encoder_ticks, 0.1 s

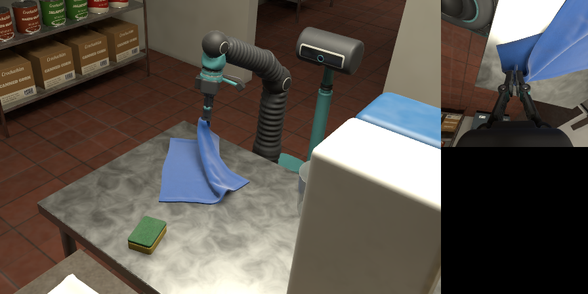R joints 6 -10 72 0 111 56, 377 -30 1016, 12 -1 -99, 87 48 10, 4. Torso joints 155. Camera 1377 789 1769, -66 -50 -56, -63 78 4
2113,1939,2864,2052,3310,2684,4,155

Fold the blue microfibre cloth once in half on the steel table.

2155,1959,2888,2051,3289,2607,0,154
